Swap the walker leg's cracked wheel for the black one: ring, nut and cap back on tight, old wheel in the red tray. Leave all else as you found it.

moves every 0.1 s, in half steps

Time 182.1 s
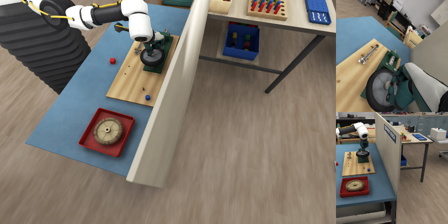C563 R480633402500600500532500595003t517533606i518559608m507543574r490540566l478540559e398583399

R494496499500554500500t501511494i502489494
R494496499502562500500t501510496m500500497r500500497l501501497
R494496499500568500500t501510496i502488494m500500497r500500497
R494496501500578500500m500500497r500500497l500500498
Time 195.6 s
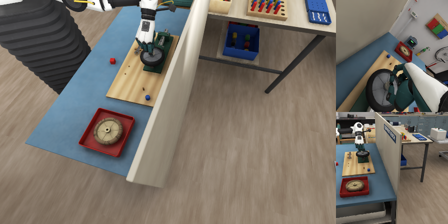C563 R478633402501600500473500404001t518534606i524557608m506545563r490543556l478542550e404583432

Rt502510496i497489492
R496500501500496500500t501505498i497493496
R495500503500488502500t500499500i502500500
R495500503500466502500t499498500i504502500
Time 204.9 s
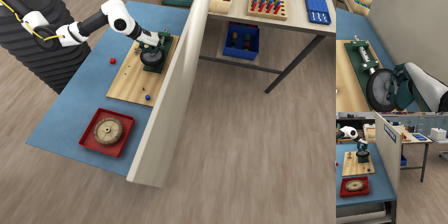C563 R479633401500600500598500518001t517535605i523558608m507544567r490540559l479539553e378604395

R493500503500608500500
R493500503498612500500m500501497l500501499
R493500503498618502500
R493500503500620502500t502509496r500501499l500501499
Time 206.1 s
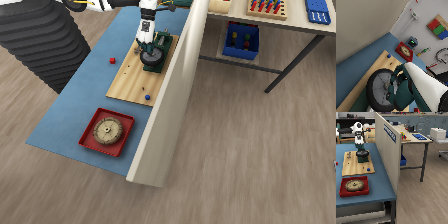C563 R478633402500600500474500404001t518535606i521558608m507545563r490542556l478542551e404583432

hold
hold
R495500503500494500500t501505498i499493496
R495500503500486500500t499500500i500499500
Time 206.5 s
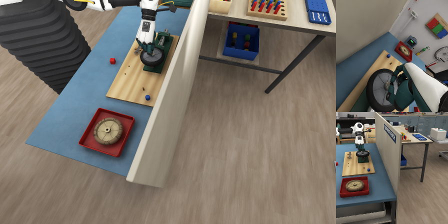C563 R478633402500600500474500404002t518535606i520558608m507545563r490542556l478542551e404583432

R496500501500466500500t500498500i501502500
R496500501500444500500t500496500i501504500
R496498499500432500500
R498496500500420500500t500498500
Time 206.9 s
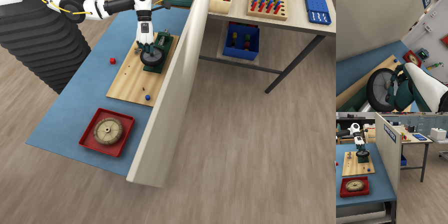C563 R478634402500600500508500400007t518531606i521562608m507545563r490542556l478542551e395596429

R498496498500402500500t500501500i500502500m500500501r500500501l500500501
R498496498500388500500t500500501i499501500m500499505r500500503l500498504
R498494498500382498500t499500501i498501500m500499506r500499504l501497504
R500494500500382498500m500500506r500498507l500499504
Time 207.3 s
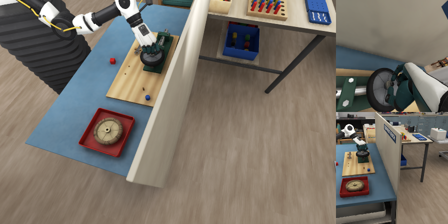C563 R478634401499600500576501435007t518531606i520563608m507544567r490542559l478540554e382608415

R502494500500382498500i498500500m500500506l500500502
R502494502502386498500m500500505r499500503l500500502
R502496502502394498500r500500502
R502494502502400498500r500500502l501500502
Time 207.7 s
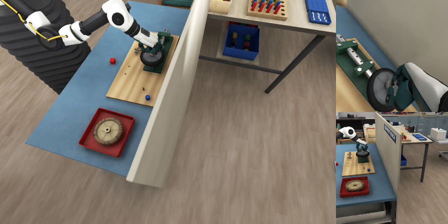C563 R479634401500600499599500512007t517531607i518563608m507544573r490540564l478539557e377605396

R500494502502404500500
R500494502502406500500l500500502
R499494504502412500500
R499494504502426500500
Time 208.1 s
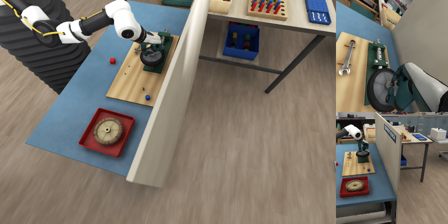C563 R479634402500600499570501572007t517531607i518563608m507544574r490540566l478539559e386595392

R499494504502438500500l501500501
R498494502502444500500
R496494501500446500500
R495494503500464500500
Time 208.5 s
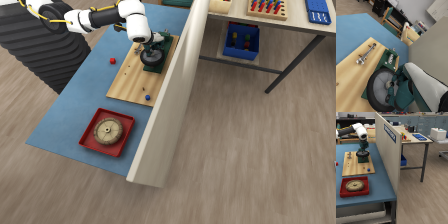C563 R479634402500600500533500594007t517531607i518563608m507544574r490540566l479539560e398584398

hold
hold
hold
hold
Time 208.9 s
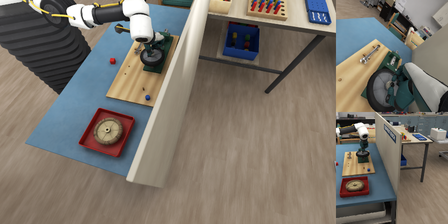C563 R479633402500600500527500596007t517531607i518563608m507544574r490540566l479539560e400581400

Rt500505500i500495500
R496496501500504498500
R496496501500506498500i501494500
R496496501500508500500t500497500
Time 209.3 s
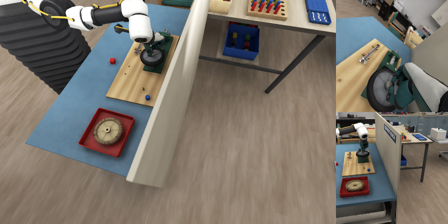C563 R479634402500600500529500596002t517534607i518559609m507544574r490540566l479539560e399583399

R498496502498528500500t501501498i501495497r500500499l500500499
R496496499498550500500t501507495i501492494m500500497r500500497l500500497
R494496499500560500500t501512494i502490493
R494494499502564500500t501510495m500500497r500500497l501500497
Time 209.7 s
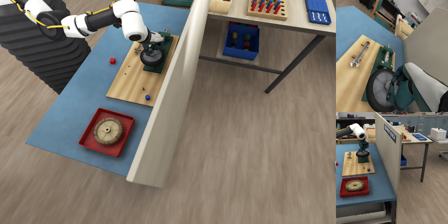C563 R480634402500600500556501583001t518535605i518558608m507544571r490540563l479539557e390592394

R494496499500576500500t501511495i502488493m500500497r500500497
R494496499500588500500t501510495m500500497r500500497l500500498
R494496501500594498500i503487493m500500497r500500497l500500498
R494498501500598498500m500500497r500500497l500500498
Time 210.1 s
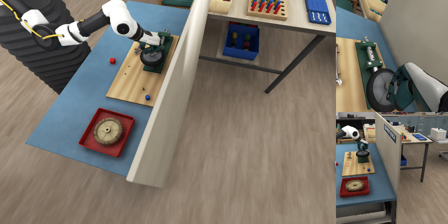C563 R479633401500600500593500536001t518535606i519559609m507544568r490540560l479540554e379602392

R493498503500602500500
R493498503500608500500m500500497r500501498l500501498
R493498503498614500500
R493498503498618502500
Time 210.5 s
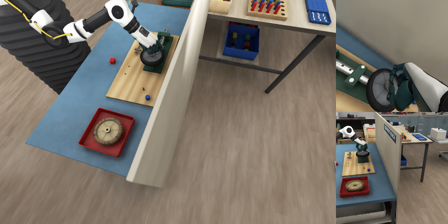C563 R478633401500600501591500459000t517535606i525557609m507544564r491541557l479540552e379609408

R493498503500620502500t503510495i496488491m500501498r499501499l500501499
R495498503500616502500
R495498505498612502500
R495498505498596502500i498488492r500502499
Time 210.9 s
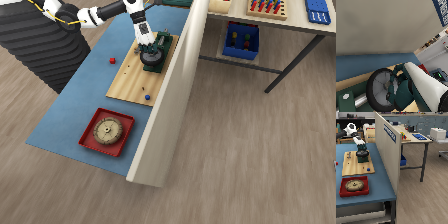C563 R478633402500600501530501405001t518535606i523558608m507545562r490541557l478541551e391601425

R495498503498576502500
R495498503498564502500
R495498503500558500500
R495496503500540500500
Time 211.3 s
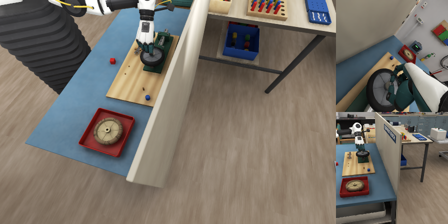C563 R478633402500600500480500402001t518535606i522558608m507545562r490543556l478541551e402586431

hold
Rt503510496
hold
Rt503508496
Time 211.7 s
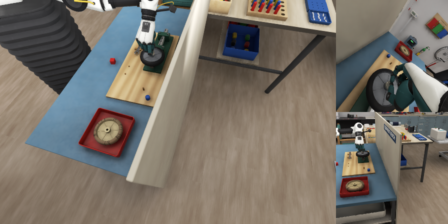C563 R478633402500600500473500404001t519535606i522558608m507545562r490543556l478541551e404583432

R496498501500496500500t501503499i499496498
R496498501500490500500t499499500i500501500
R498498502500468500500t499497500i500503500
R498498500500446500500t499495501i501504500
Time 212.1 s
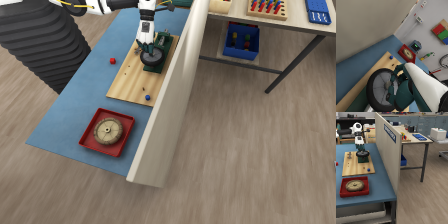C563 R478634402500600500489500401005t518533606i522560608m507545562r490543556l478541551e401587431

R496496499500434500500t500497500
R498494498500422498500i500503500m500500501r500499501l500500501
R498496498500406498500t500501500i498502500m500499504r500499502l500499502
R498496498500390498500i498501500m500499505l501498503
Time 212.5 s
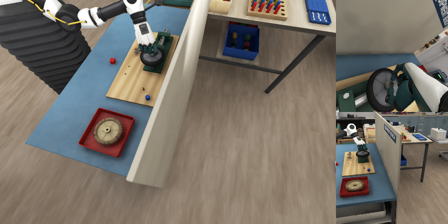C563 R478634402500600501549501413007t518531606i521563608m507544565r490542557l478541553e389603424

R500496500500382500500i497500499m500499507r500498506l501498503
R502496500500380500500m499500506r500500504l501498503
R502496500500384498500i498500500m499500505r500499503l500500505
R502494500502386498500m500500504r500500502l500501503
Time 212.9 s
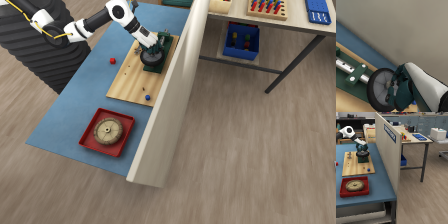C563 R478634401499600499598500481007t518532606i519563608m506544572r490541562l479539557e378608406

R500494502502394498500t499499500i499500500r500500502l500500503
R502494502502400498500r500500502
R500496502502406500500r500500502
R502494500502408500500
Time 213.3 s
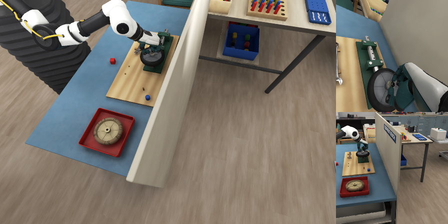C563 R479634402500600499586501552008t517531606i518563608m507544574r490541565l479539559e380601392

R500494502502412500500r500500502
R500494502502424500500
R500494502502436500500
R498494502502444500500
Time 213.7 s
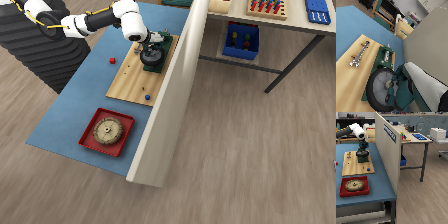C563 R480634402500600500547500588008t517531606i518563608m507544574r490541566l479539560e391590395

R498494502500446500500
R495494503500462500500
R495494505
hold
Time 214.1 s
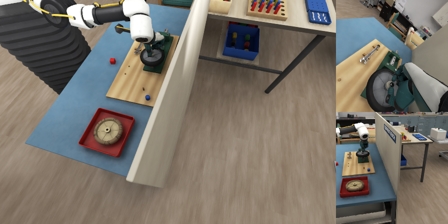C563 R480634402500600500527500596008t517531606i518563608m507544574r490541566l479539560e400581400

hold
Rt500502500i500498500
R496496501500504500500t500505500i500495500
hold
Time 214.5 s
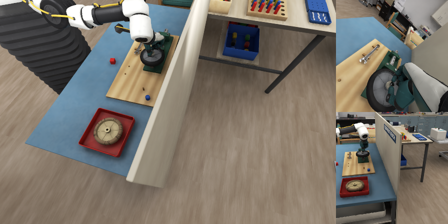C563 R479634402499600500529500596003t517534606i518560608m507544574r490541566l479539560e400581400

R496496501500508498500i500495500
R496496501498528498500t500498500i500499500
R496496499498550500500t501502498i501496498m500500499r500500498l500501499
R496496499500560500500t502507496i502492495m500500497r500500497l501500497
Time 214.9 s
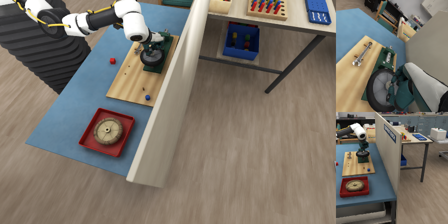C563 R479633402500600499551501586002t517534606i518559608m507544573r490541565l478539559e393589395

R496496499502564500500t502511494i502490493l501501497
R494498501500576500500t501509495i502489493m500500497r500500497
R494498501500586500500t500511495i502488493m500500497r500500497l501500498
R494496501500594500500m500500497l500500498
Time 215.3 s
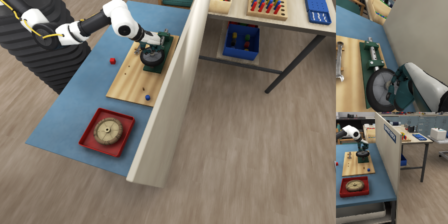C563 R479633401499600500590500544001t518535605i518559608m507544569r490541562l479539556e381599391

R493498503500598500500m500500497r500500497l500500498
R493498503500600500500i503487492m500500497l500500498
R493498503500608500500t501509495m500500497r500500497l500501498
R493498503498612500500
